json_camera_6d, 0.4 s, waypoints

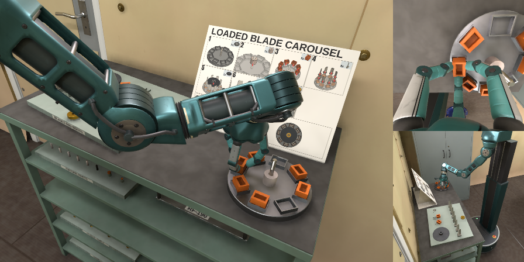R 105 74 699, -3 78 63, 50 56 -66, 24, tips 0 -20 153, 20 11 153, -16 9 151. Base. Camera 523, 4 -80 -59
{"arm": {"position": [0.105, 0.074, 0.699], "rotation": [0.867, -0.297, 0.401, 0.498, 0.557, -0.664], "gripper": 0.024, "thumb": [0.000, -0.020, 0.153], "index": [0.020, 0.011, 0.153], "middle": [-0.016, 0.009, 0.151]}, "base": [0.000, 0.000, 0.000]}

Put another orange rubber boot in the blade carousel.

{"arm": {"position": [0.105, 0.079, 0.706], "rotation": [0.866, -0.279, 0.416, 0.499, 0.546, -0.673], "gripper": 0.009, "thumb": [0.001, -0.005, 0.146], "index": [0.002, -0.003, 0.143], "middle": [-0.002, 0.001, 0.144]}, "base": [0.000, 0.000, 0.000]}
